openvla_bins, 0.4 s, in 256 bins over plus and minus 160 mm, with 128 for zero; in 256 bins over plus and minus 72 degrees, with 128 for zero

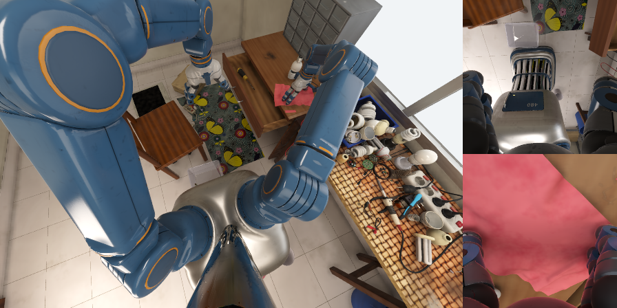R 350 -326 835, -2 37 93, -81 54 -23, 115, tips 0 -75 113, 15 69 117, -15 69 118. L -84 -222 543, 0 36 93, 93 -34 13, 115, tips 0 72 116, 15 -71 117, -15 -71 117. Camera 813, 0 -36 -93

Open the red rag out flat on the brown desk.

126 129 128 128 128 128 238 128 130 130 128 128 128 127 129 127 128 128 128 128 128 128 255 128 128 128 128 128 128 128 128 128
